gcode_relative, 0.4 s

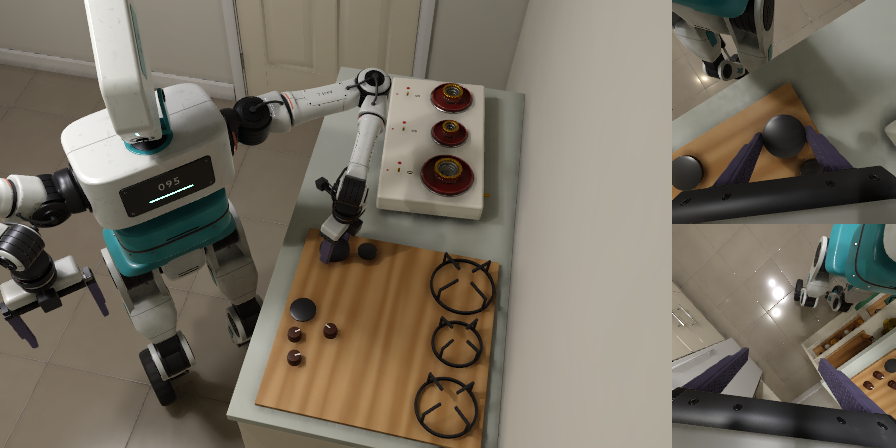R 330 -292 283, 0 0 -100, 0 100 0, 128. L 275 337 29, -16 -8 -98, -41 91 0, 78. Base. Camera 1138 -163 1452, -52 30 -80, 50 87 0

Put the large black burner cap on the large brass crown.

T2 G91 G1 X0.0 Y1.9 Z14.8 A0.1 B0.1 C0.0 S69.2
